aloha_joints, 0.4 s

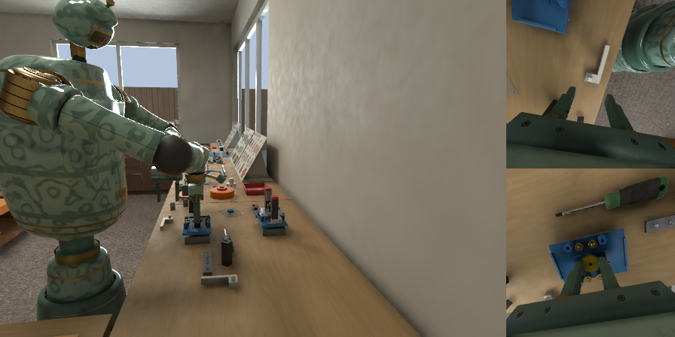R joints 73 7 -96 94 97 -100 -63, 374 35 853, 0 0 -100, 6 -100 0, 30. L joints 55 54 -86 142 87 -110 35, 255 189 874, 0 0 -100, -100 -5 0, 55. Torso joints 354. Base. Camera 455 -958 1216, 11 97 -20, 99 -11 1
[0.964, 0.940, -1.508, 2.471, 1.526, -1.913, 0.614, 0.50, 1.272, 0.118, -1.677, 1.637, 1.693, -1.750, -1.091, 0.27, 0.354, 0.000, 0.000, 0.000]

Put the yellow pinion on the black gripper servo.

[0.964, 0.940, -1.508, 2.471, 1.526, -1.913, 0.614, 0.50, 1.269, 0.116, -1.679, 1.633, 1.690, -1.748, -1.094, 0.17, 0.354, 0.000, 0.000, 0.000]
